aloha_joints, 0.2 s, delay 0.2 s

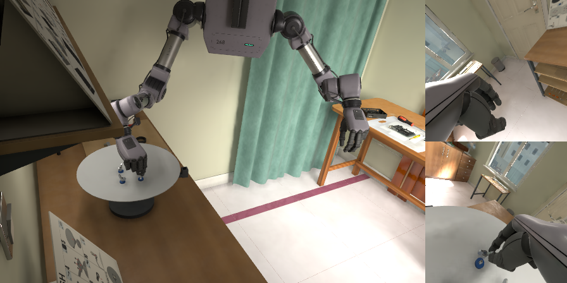R joints 21 18 84 49 -77 -46, 569 -301 177, 4 9 -100, 70 70 9, 0, tips 15 39 124, 21 51 125, 5 45 63, -12 43 56, -28 40 50. L joints -1 43 124 27 -82 33, 461 419 307, 0 0 -100, -98 -20 0, 23, tips 15 -28 124, 22 -66 125, 5 -65 125, -11 -40 66, -27 -38 60. Torso joints 630. Base. Camera 1473 -63 857, -87 1 -50, -5 99 9
[-0.024, 0.747, 2.166, 0.465, -1.433, 0.573, 0.24, 0.015, -0.028, 0.124, 0.022, -0.066, 0.125, 0.005, -0.065, 0.125, -0.011, -0.040, 0.066, -0.027, -0.038, 0.060, 0.372, 0.315, 1.462, 0.857, -1.344, -0.798, 0.00, 0.015, 0.039, 0.124, 0.021, 0.051, 0.125, 0.005, 0.045, 0.063, -0.012, 0.043, 0.056, -0.028, 0.040, 0.050, 0.630, 0.000, 0.000, 0.000]

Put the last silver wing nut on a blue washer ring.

[-0.023, 0.747, 2.165, 0.465, -1.433, 0.573, 0.24, 0.015, -0.028, 0.124, 0.022, -0.066, 0.125, 0.005, -0.065, 0.125, -0.012, -0.040, 0.066, -0.027, -0.038, 0.060, 0.373, 0.321, 1.451, 0.863, -1.339, -0.806, 0.00, 0.018, 0.048, 0.122, 0.020, 0.043, 0.122, 0.005, 0.045, 0.063, -0.012, 0.043, 0.056, -0.028, 0.041, 0.050, 0.630, 0.000, 0.000, 0.000]
